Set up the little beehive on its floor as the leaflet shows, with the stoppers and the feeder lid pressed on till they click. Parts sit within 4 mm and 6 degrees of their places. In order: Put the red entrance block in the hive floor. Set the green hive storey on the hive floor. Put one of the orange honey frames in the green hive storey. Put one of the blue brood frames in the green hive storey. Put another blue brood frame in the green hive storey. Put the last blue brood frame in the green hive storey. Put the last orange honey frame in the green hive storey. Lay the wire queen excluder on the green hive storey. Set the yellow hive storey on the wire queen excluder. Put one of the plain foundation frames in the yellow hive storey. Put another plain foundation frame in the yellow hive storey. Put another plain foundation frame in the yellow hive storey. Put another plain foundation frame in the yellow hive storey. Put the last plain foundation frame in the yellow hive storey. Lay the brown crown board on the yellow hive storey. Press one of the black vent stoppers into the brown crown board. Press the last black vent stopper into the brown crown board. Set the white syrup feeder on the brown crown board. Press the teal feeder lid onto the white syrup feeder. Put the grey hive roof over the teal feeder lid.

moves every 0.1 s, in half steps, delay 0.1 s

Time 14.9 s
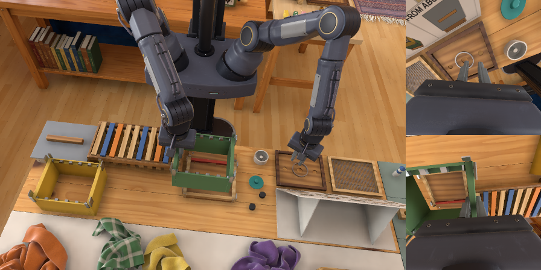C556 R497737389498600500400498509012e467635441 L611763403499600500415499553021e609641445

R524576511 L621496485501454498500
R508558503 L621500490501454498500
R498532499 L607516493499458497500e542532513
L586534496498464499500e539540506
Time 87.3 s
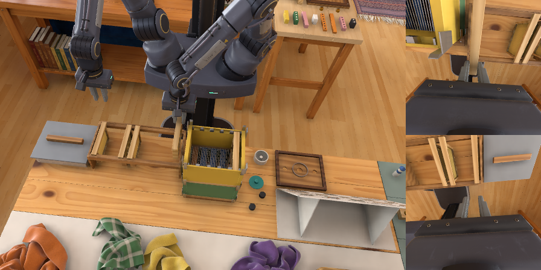C556 R422725439501600500400501509023e432615493 L493733425500600500401500510018e545625446

L502382497
L502382494
L506382490
L525390480
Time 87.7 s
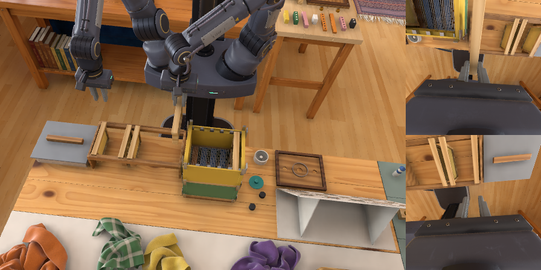C556 R422725439501600500400501509023e432615493 L493708424500600500401500510018e555619454

L546400473
L569422459
L587446449
L598474440500498500500
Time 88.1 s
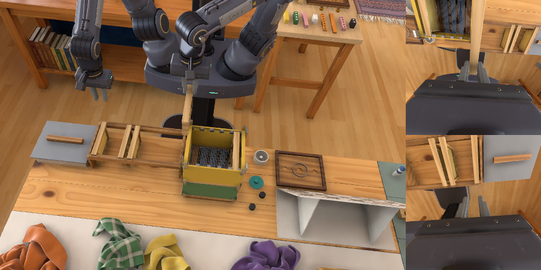C556 R422725439501600500400501509023e432615493 L504689418500600500401500510018e564615460

L603494436
L598518440
L593542448
L571570460
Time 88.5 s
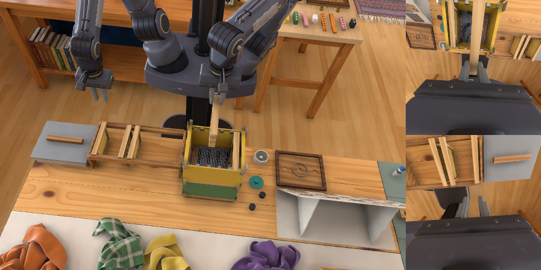C556 R423725439501600500400501509023e432615493 L524688407500600500400500509018e573615462

L552592467
L530610479
L516616486
L509600494
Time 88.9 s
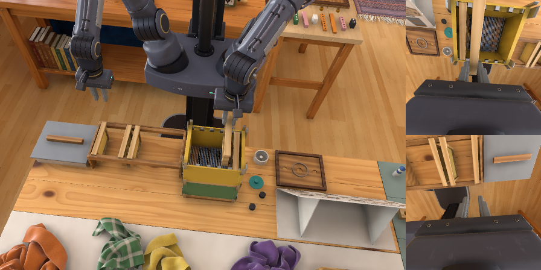C556 R423725439500600500400500509023e432615493 L534708401500600500400500509018e576618458

L502570497
L501538498
hold
hold
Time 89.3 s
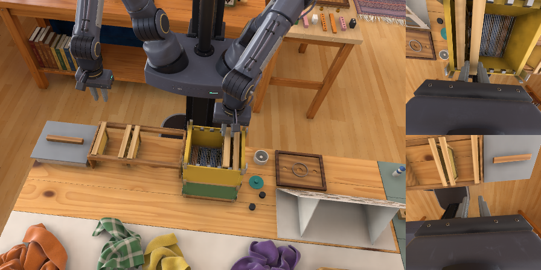C556 R423725439500600500400500509023e432615494 L534720401500600500400500509018e574620452

hold
L498510496497500501500
L496518495494500501500
L498520496
L500516496497502501500
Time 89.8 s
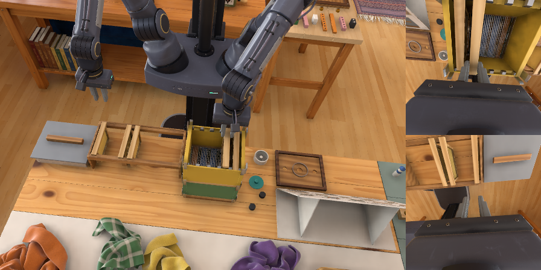C556 R423725439500600500400500509023e432615493 L534721401500600498400500509018e573621451

L500510500
L498508506
L498508506503500499500
L500508500
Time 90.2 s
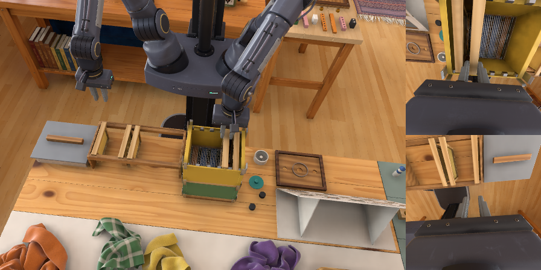C556 R423725439500600500400500509023e432615493 L534723402500600497401500510018e573621451

L499510497507500500500
L498510496507500500514
L498508496504500500505
hold
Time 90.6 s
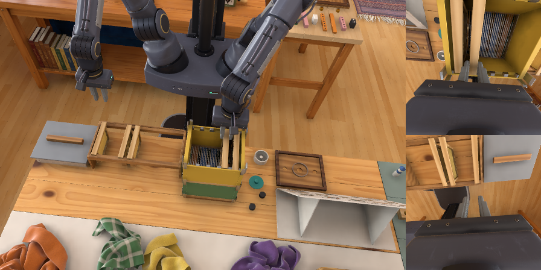C556 R423725439500600500400500509023e432615493 L534725402500600500401500510018e572622449

hold
hold
hold
hold
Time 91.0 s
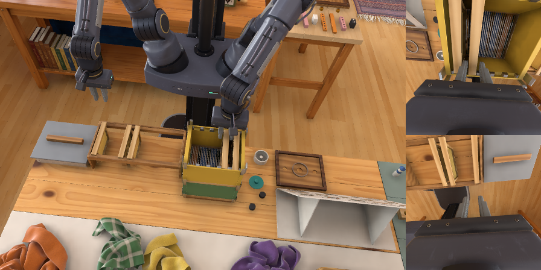C556 R423725439500600500400500509023e432615493 L533725402500600501401500510023e572622449

hold
hold
R506480494 L502474497
R516462486500500500504 L507444497500500500540
R534476472 L525428497500500500540
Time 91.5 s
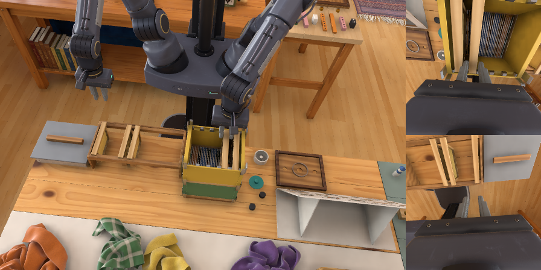C556 R423722438500600500400500509023e432615494 L533721401500600500401500510023e573621450

R549512458 L553436499501500498540
R563550443 L583460494501498498540
R569570440 L600490496500500500540
R576580437 L610518499502500501540
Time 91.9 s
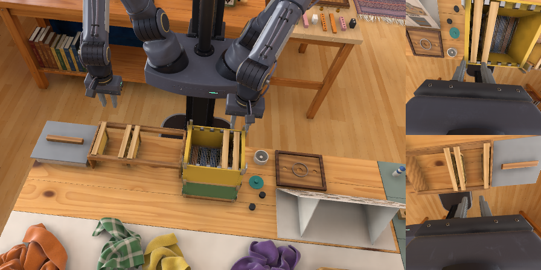C556 R434726430500600500400500509027e432616488 L545710402500600500400500509043e579618459

R572580439 L607534500500500500532
R562584445 L604544500
R552586453 L605546499
R535578468 L609546501
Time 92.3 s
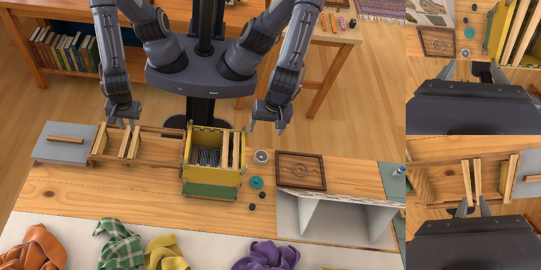C556 R448743418500600501400500509027e435623465 L567716402500600500400500510082e586618463

R517564485 L605544503
R502550497 L600544503
R497540501 L600548500
R498524499 L596554498
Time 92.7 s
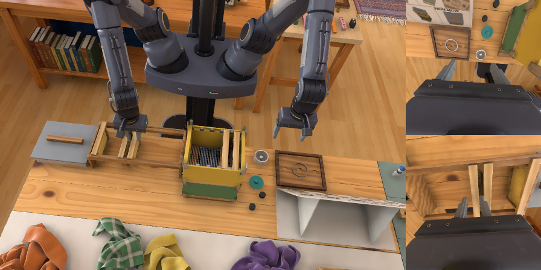C556 R451755416500600500400500509027e438630452 L589725403500600500400500510082e591620463

L595562499
L588576500
L577590502
L558602502
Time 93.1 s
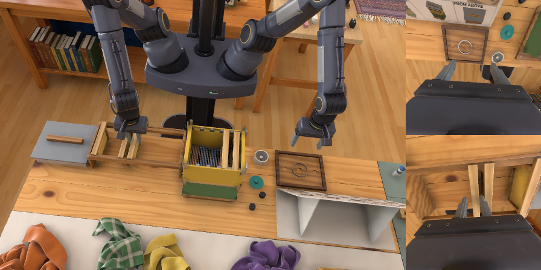C556 R451757416500600500400500509027e438631451 L607739403500600500400500510082e597625457

L541610503
L523612498
L511608498
L501590498
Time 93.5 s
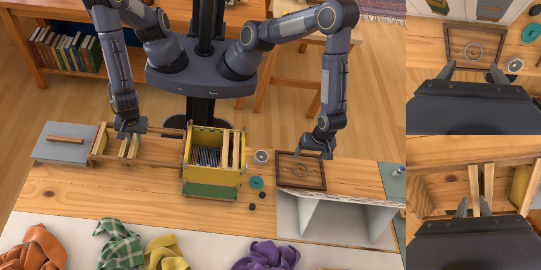C556 R451756416500600500400500509027e438631451 L615761404500600500400500510082e603636446

L498560499
L498532499
hold
hold
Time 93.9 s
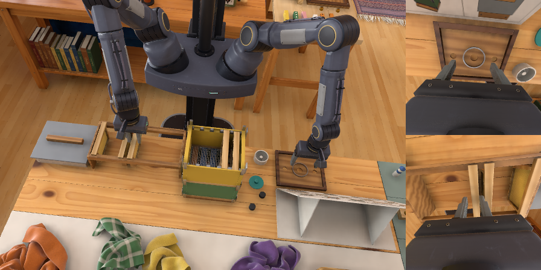C556 R451757416500600500400500509027e438631451 L615771404500600500400500510082e606645438

L498502499
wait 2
R497504498
R495504497
L497502498
hold
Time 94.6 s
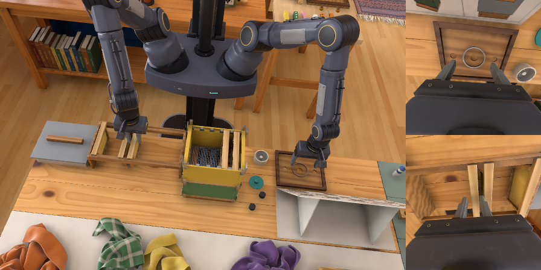C556 R451757416500600500400500509027e438631451 L615771404500600500400500510082e606645438

hold
hold
R496506500502498501500
R496512500
R497518501
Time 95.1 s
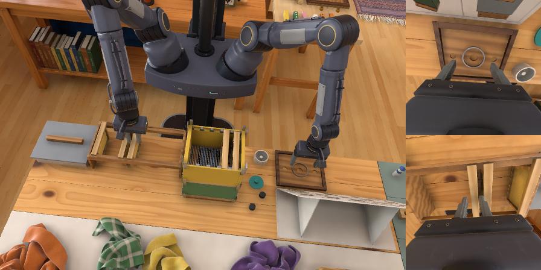C556 R451757416500600500400500508027e438631451 L615771404500600500400500510082e605645438

R498522499
R498516499
R499508497
hold
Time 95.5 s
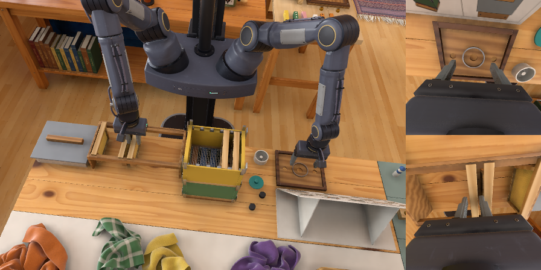C556 R450760416500600501400500508027e438633448 L615771404500600500400500510082e605645438

R499502497500500500482
hold
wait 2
R499504497
hold
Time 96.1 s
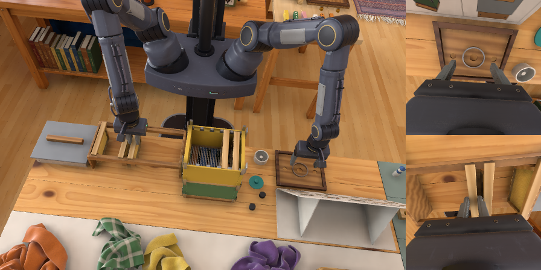C556 R450760416500600501400500508018e438633448 L615771404500600500400500510082e605645438

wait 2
R497474498
R497442498
R496412500
R494400501500500500500
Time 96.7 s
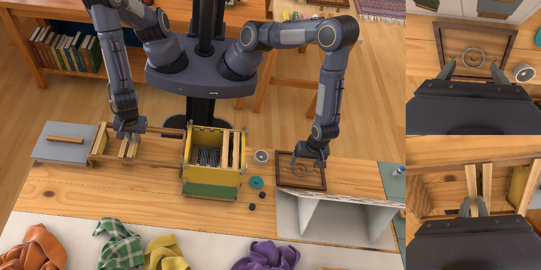C556 R450754416500600500400500508018e438630453 L615771404500600500400500510082e605645438

R496388500
R500384500
R511384498
R523392494
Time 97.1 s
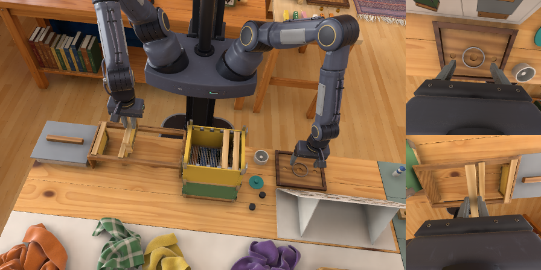C556 R450732417500600500400500508018e436620470 L615771404500600500400500510082e605645438

R539404484
R553410477
R569424471
R583436468
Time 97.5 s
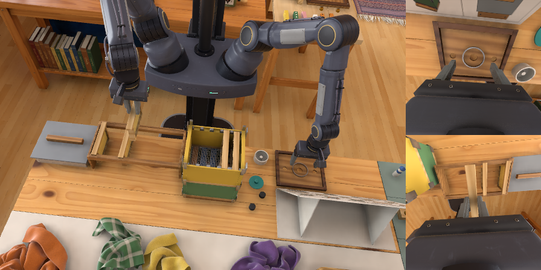C556 R457710415500600500400500508018e438616478 L615771404500600500400500510082e605645438

R594450461
R600456455
R601460453e534508462
R603460454
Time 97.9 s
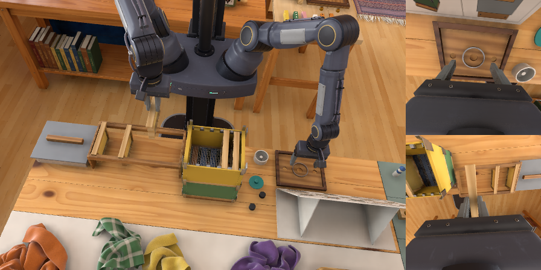C556 R476698408500600500400499508018e444617472 L615771404500600500400500510082e605645438

R602464456
R605468458
R607474459
R606484461
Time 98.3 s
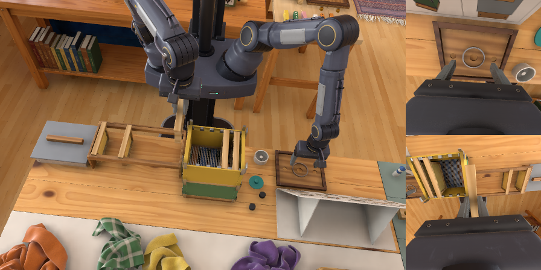C556 R497690399500600501400499508018e455620461 L615771404500600500400500510082e605645438

R602508463
R591536466
R563572472
R538598477
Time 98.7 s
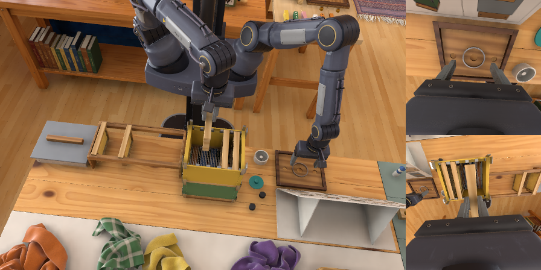C556 R518691393499600501400499508018e470627451 L615771404500600500400500510082e605645438

R516610486
R504612493
R499592497
R499566497
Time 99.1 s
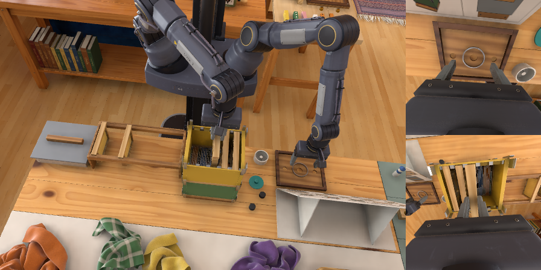C556 R524711390500600500400500508018e475633444 L615771404500600500400500510082e605645438

R499536497
hold
hold
hold
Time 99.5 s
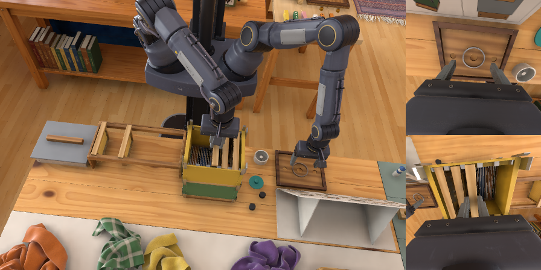C556 R524720390500600500400500508018e476635442 L615771404500600500400500510082e605645438

hold
R498508496496502500500
R497512493494502498500
R496514495494502498500
R497512498496500500500
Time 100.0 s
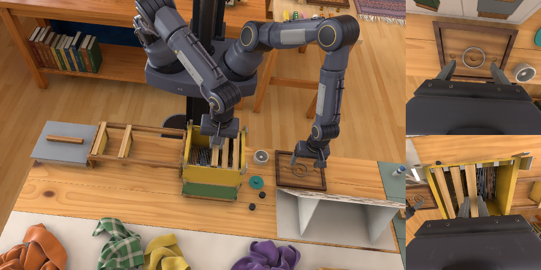C556 R524721390500600498400500509018e476635443 L615771404500600500400500510082e605645438

R499508502
R500506507
R500508504503500499500
R499512502506500499500
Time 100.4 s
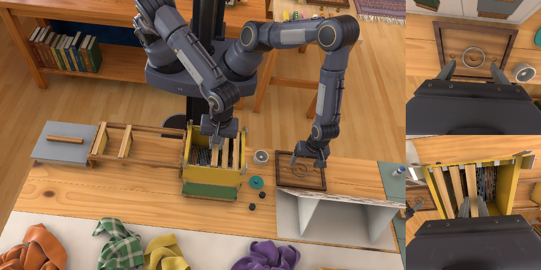C556 R524722390500600495400501509018e475634444 L615771404500600500400500510082e605645438

R499516497507500500500
R498514496507500500515
R498510499504500500505
hold
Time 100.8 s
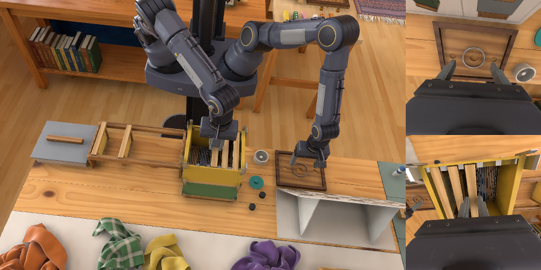C556 R524724390500600499400500509018e476636442 L615771404500600500400500510082e605645438

R498504496
hold
hold
hold
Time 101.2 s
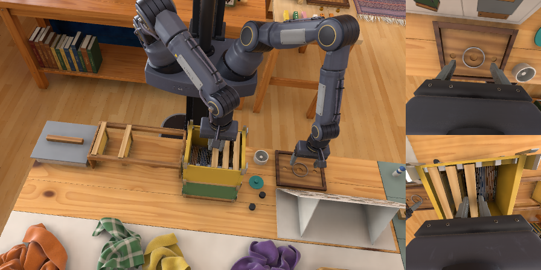C556 R524725390500600500400500509023e476636442 L615771404500600500400500510082e605645438

hold
R493476500
R481450504500500500506
R454440513
R424454522
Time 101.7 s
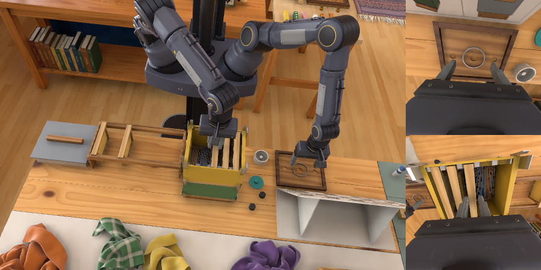C556 R523720391500600500400500509023e474634443 L615771404500600500400500510082e605645438

R400484526e422454547
R395512527 L499502497
R392534531
R394540536
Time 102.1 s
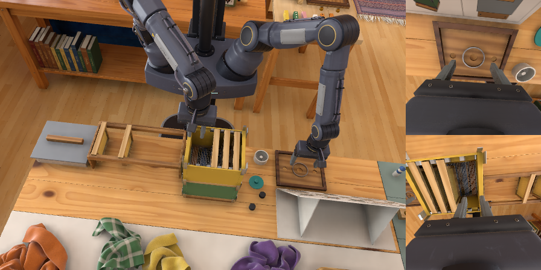C556 R505715396500600499400500509029e461626451 L615771404500600500400500510082e605645438

R390544538
R391544537
R391546537
R396544536
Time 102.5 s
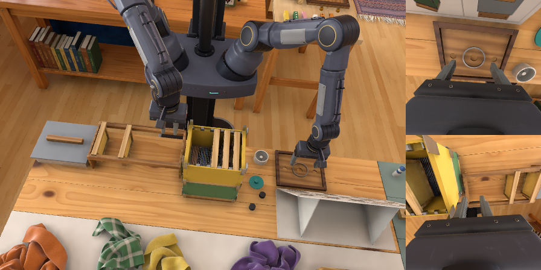C556 R483723404500600500400500509029e448623458 L615771404500600500400500510082e605645438

R396544533
R395544530
R397552531
R403560533
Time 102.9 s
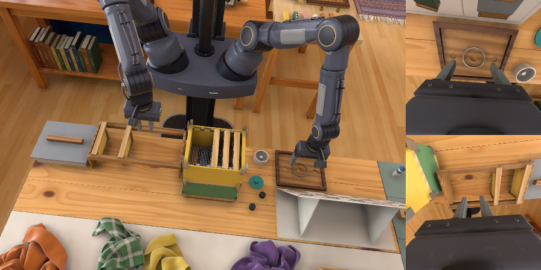C556 R462732411500600500400500509029e439622463 L615771404500600500400500510082e605645438

R416576527
R430588519
R459580509
R480564501
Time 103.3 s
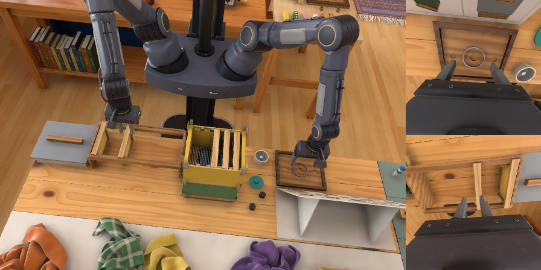C556 R444746417500600500400500509029e433626461 L615771404500600500400500510082e605645438

R495548497
R498538496
R498524496
hold
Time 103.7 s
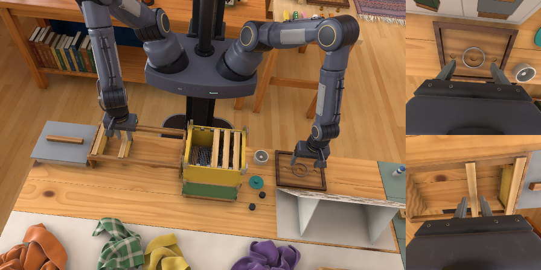C556 R442757418500600500400500509029e432632454 L615771404500600500400500510082e605645438

hold
hold
R500504496
R500506493
R500512493
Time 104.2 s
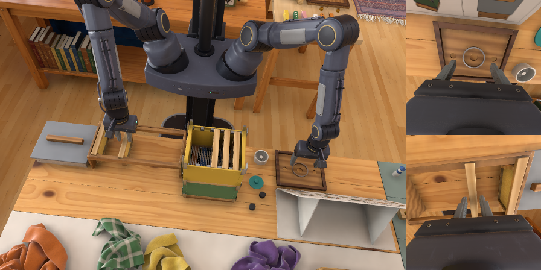C556 R442758418500600500400500509029e432632453 L615771404500600500400500510082e605645438

R499518494
R498516499
hold
hold
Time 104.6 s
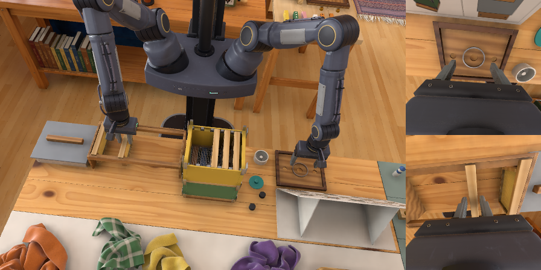C556 R442760417500600500400500509029e432634451 L615771404500600500400500510082e605645438

R499502497500498500480
hold
hold
hold
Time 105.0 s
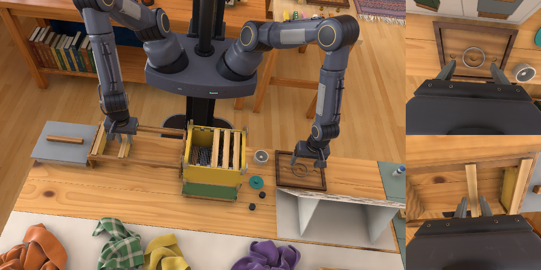C556 R442760417500600500400500508029e432634451 L615771404500600500400500510082e605645438

hold
hold
hold
hold
R499472497
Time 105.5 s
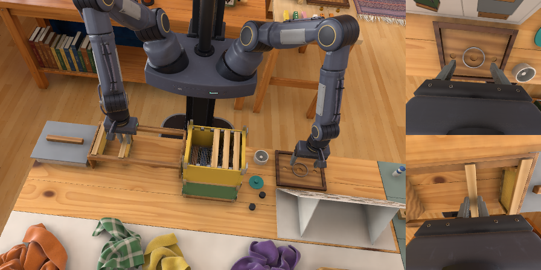C556 R442760417500600500400500508018e432634451 L615771404500600500400500510082e605645438

R499436497
R498404496
R497392498
R503382492
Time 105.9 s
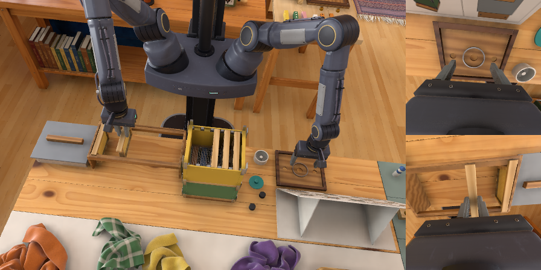C556 R442746417500600499400500508018e432628459 L615771404500600500400500510082e605645438

R512386489
R531388484
R549398479
R567410474
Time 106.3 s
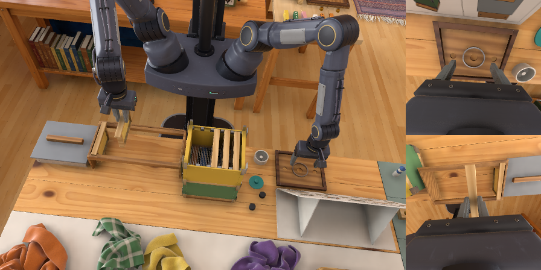C556 R446722415500600499400500508018e433619474 L615771404500600500400500510082e605645438

R583424468
R589438465
R594446461
R594454461
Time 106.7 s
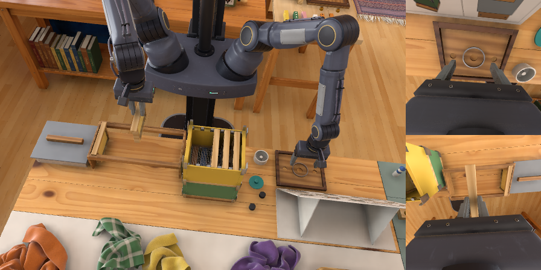C556 R463706409500600500400500508018e438617475 L615771404500600500400500510082e605645438

R594458461e527504470
R600458462
R604460464
R609460468
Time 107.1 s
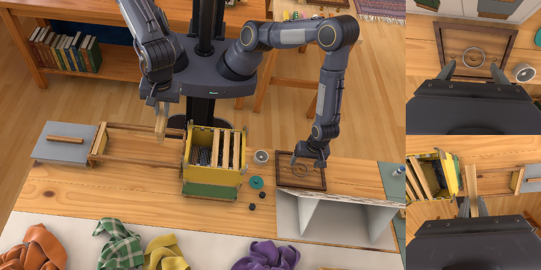C556 R483696402500600500400500508018e445619466 L615771404500600500400500510082e605645438

R607464467
R601484461501502498500
R594510458
R574552462
